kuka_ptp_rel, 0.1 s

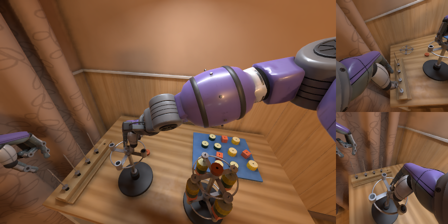R joints 118 18 -111 113 -117 37 -92, 386 137 197, -21 32 -92, 84 54 0, 9, tips 15 30 124, 15 64 125, 7 45 63, -10 43 56. L joints -16 58 50 129 78 -81 23, 328 376 211, 0 -26 -97, -100 -6 1, 17, tips 15 -25 125, 16 -69 125, 6 -44 74, -10 -40 66. Torso joints 519. Base. Camera 116 0 533, 82 0 -57, 0 -100 0

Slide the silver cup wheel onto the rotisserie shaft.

R: PTP_REL {A1 -0.48, A2 -0.03, A3 -0.10, A4 -0.05, A5 -0.69, A6 0.00, A7 0.27}
R: GRIP(0.0)
L: GRIP(16.7)
